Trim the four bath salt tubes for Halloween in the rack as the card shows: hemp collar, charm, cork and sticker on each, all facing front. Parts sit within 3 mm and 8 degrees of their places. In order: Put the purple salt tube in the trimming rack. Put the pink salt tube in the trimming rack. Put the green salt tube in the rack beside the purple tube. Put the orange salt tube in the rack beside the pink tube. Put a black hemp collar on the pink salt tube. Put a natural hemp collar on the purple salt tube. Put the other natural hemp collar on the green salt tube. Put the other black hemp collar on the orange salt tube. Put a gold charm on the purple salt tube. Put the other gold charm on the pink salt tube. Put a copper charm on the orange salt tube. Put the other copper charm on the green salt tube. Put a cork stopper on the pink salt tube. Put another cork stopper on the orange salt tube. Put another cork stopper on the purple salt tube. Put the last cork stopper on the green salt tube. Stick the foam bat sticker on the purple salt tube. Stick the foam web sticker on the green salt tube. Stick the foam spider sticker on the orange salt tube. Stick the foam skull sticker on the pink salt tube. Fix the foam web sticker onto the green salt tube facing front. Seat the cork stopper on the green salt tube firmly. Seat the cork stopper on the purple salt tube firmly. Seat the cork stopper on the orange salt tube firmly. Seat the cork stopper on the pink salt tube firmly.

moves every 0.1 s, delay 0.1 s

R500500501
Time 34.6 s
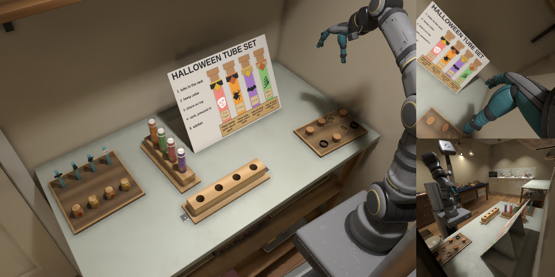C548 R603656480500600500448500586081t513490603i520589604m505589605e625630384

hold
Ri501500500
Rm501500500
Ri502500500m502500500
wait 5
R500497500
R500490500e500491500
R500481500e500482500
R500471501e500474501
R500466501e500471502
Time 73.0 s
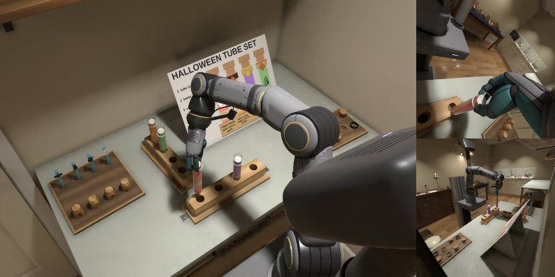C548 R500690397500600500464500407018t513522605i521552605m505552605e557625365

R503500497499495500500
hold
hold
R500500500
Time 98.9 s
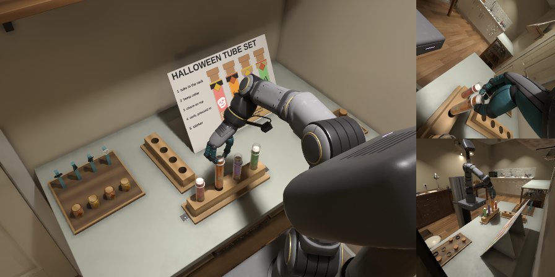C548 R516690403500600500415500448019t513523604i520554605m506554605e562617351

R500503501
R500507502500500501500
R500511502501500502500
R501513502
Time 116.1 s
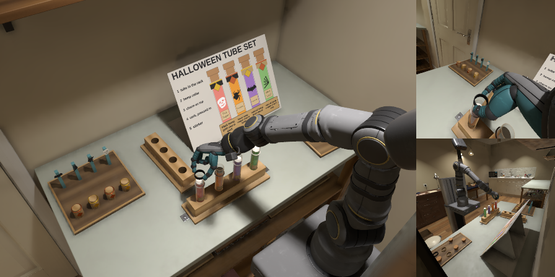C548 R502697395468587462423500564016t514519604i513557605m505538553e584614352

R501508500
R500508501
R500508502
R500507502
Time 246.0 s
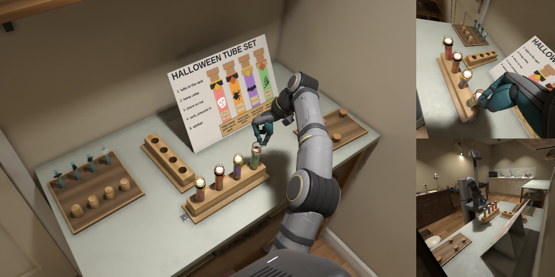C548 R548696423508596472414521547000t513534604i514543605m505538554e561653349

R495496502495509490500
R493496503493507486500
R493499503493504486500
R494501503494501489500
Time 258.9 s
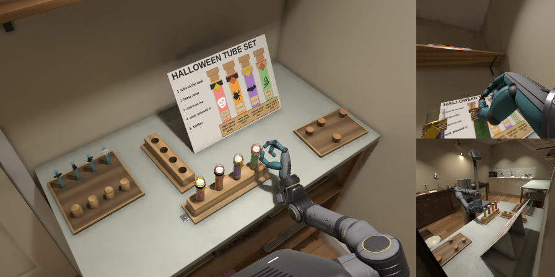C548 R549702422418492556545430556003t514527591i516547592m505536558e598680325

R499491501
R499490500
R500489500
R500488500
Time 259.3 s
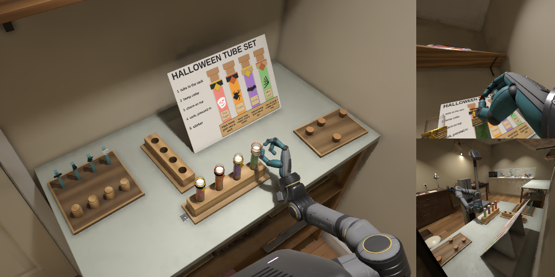C548 R548700423418492556545430556003t514527591i516547592m505536558e598678325

R500488500
R500491501
hold
R499497501
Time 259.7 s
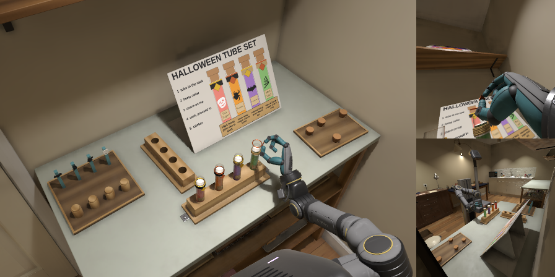C548 R549696422418492556545430556003t514527591i516547592m505536558e597675323

hold
hold
hold
R500495501497497502500
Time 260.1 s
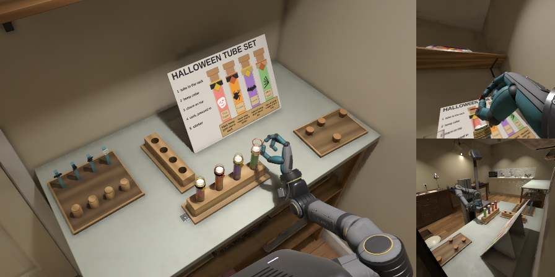C548 R549696422418492556545430556003t514527591i516547592m505536558e597675323

R500490502494494505500
R500486502489490508500
R499487502485487511500
R499491501480483515500
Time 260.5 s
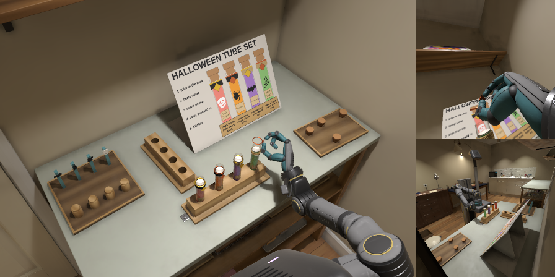C548 R549694423415491553545434561003t514527591i516547592m505536558e596673322

R499496501475480518500
R499500502471479521500e492486496
R499502502468479522500
R499502502467480522500
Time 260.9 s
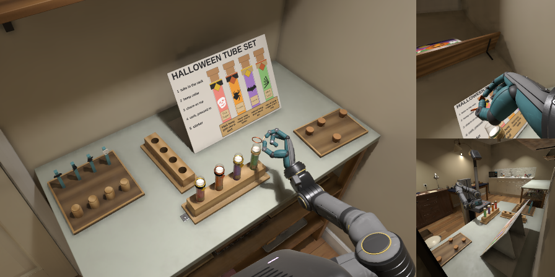C548 R548691422408486536539462584003t514527591i516547592m505536558e594668321

R499502501466482522500
R499502501465483521500
R499503501464485521500
R498502500463487521500
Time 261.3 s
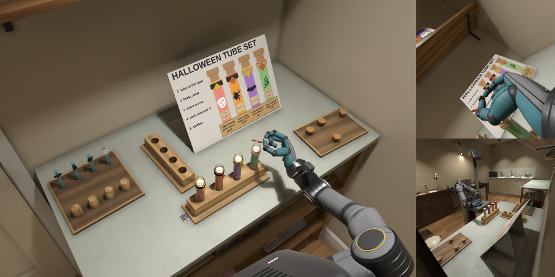C548 R548692422406475525525502597003t514527591i516547592m505536558e590663321

R498502500462488521500
R498502499461490520500
R498502499461491520500
R498502499460493519500
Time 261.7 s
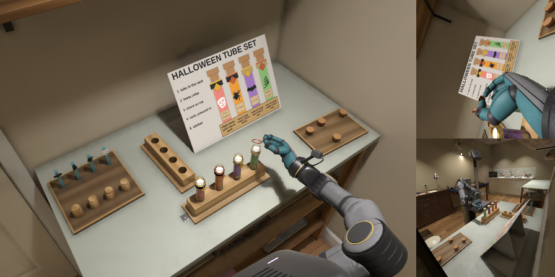C548 R548692422410465525508543590003t514527591i516547592m505536558e585656321

R497502498460494519500
R497502498459496518500
R497502497459498517500
R497501498458500516500
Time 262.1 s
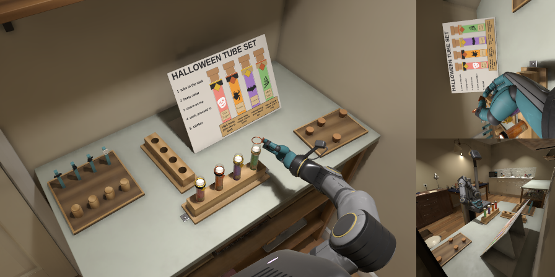C548 R547693421414460533493572569003t514527591i516547592m505536558e577650322

R497500498458501515500
R498500498457502514500
R498500498457503513500
R498499498457505512500
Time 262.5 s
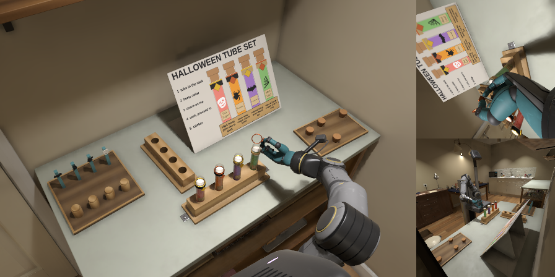C548 R547693421421466552478594527003t514527591i516547592m505536558e569645323

R497499498457507511500
R497498498457509510500
R497498498457510508500
R498498498457511507500
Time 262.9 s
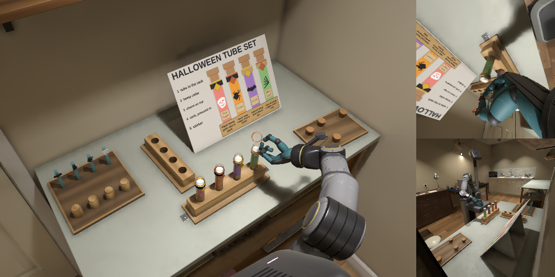C548 R546693421428485568467594487003t514527591i516547592m505536558e562642324

R498498498458512506500
R498499499462512504500
R498500500467512503500
R498503500474510502500t501503499
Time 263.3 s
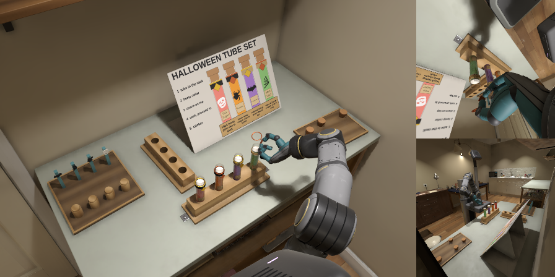C548 R546694420437512577459578454003t514527591i516547592m505536558e559641325

R498507501480508501500
R497511501487505501500
R498515501e508504504
R499516501
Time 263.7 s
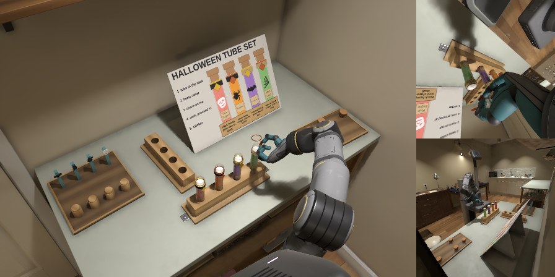C548 R546696420443528578453567442003t515526591i516547592m505536558e559641327

R499515500499500500500
R500510500
R499506500
hold
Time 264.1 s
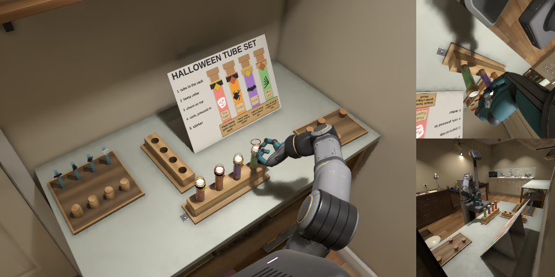C548 R546700420443529577453566441003t515526591i516547592m505536558e561643328

hold
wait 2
R500501500501503499500
R500503499502505498500
R500505499502505497500
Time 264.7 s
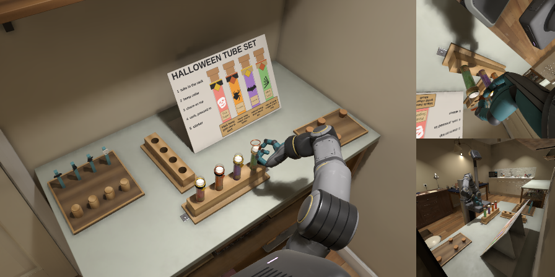C548 R545701420443529577453566441003t515526591i516547592m505536558e561643328

R500506499
hold
R501503500500501500500
hold
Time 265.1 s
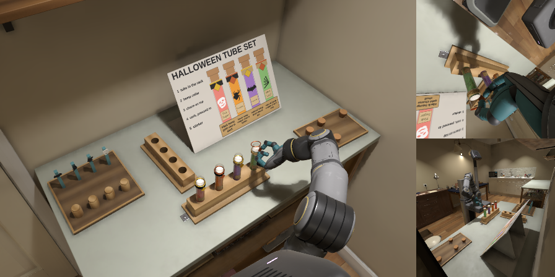C548 R546702420448528580452568445003t515526591i516547592m505536558e559641327

hold
hold
hold
R500500501498500500500
R500500501496501500500
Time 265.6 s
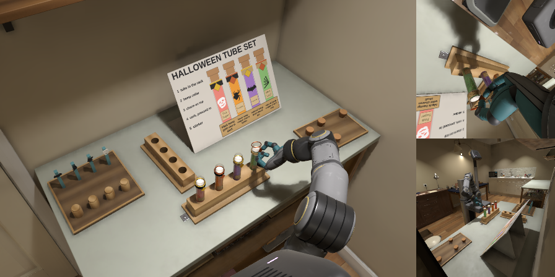C548 R546703420448528581452568445003t515526591i516547592m505536558e559641327

R500501501495501500500
R500502500
hold
R501501499499500500500
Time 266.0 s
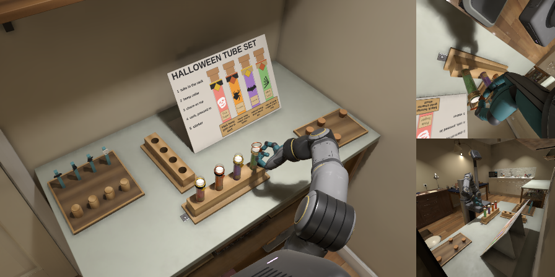C548 R546703420449531580451566443003t515526591i516547592m505536558e559642327

R501500498
R502500497
R501501498501500501500
R501503499503500502500
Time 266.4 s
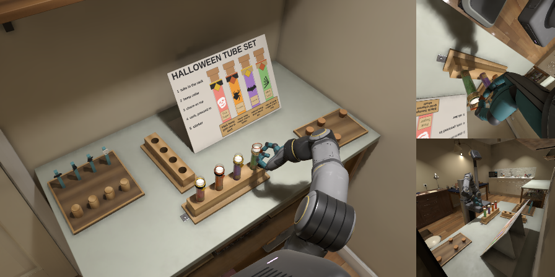C548 R547704419449532580451565442003t515526591i516547592m505536558e559642327

R500505500506500505500
R500507500509500507500
R499508501511500508500
R498509502512500508500
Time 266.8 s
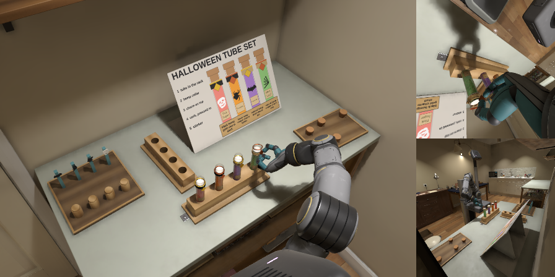C548 R547704419448526581449566445003t515526591i516547592m505536558e560642327

R499509502511500507500
R499508502509500506500
R500506501507501505500
R499505501
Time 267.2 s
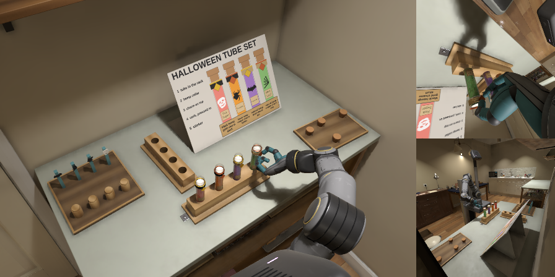C548 R547707419446511583443568454003t515526591i516547592m505536558e564643327

R499504501503500502500
hold
hold
hold
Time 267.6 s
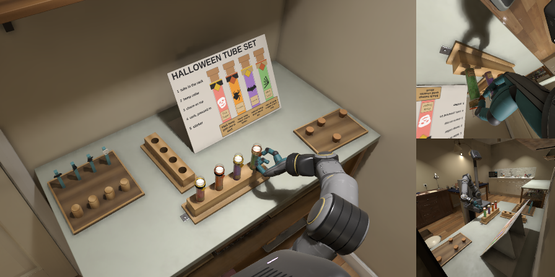C548 R546708420446507584441568456003t515526591i516547592m505536558e566644327

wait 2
Rt500501499i500498499
Rt500500501i500499500
Rt500499500i500501500
Rt500498500i500502500
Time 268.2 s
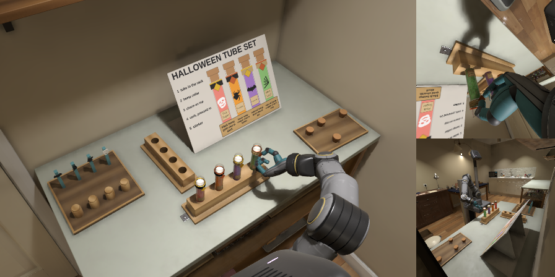C548 R546708420446507584441568456003t515526591i516547592m505536558e566644327

Rt500497500i500504500
Rt499494501i499509500m500500502
Rt500497500m500500503
Rm500500504
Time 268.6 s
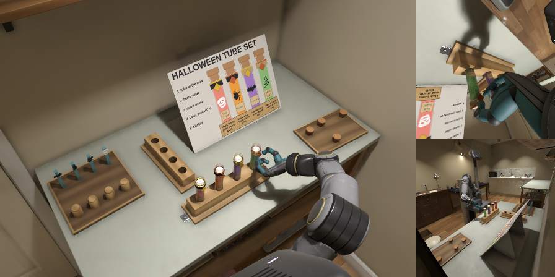C548 R546708420446507584441568456008t515523591i515551592m505536558e566644327

Rt500501499
hold
R500500500i500500499
R500500499
R502500496
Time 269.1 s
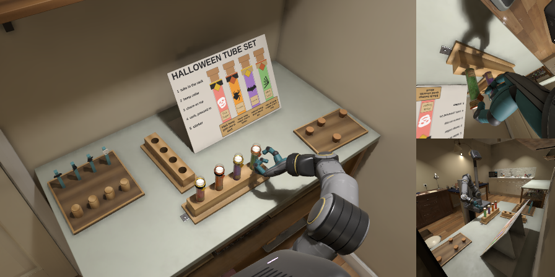C548 R546708420446507584441568456011t515522591i515556592m505536562e566644327

R505500493
R509500488
R512500483
R511500483m500500501
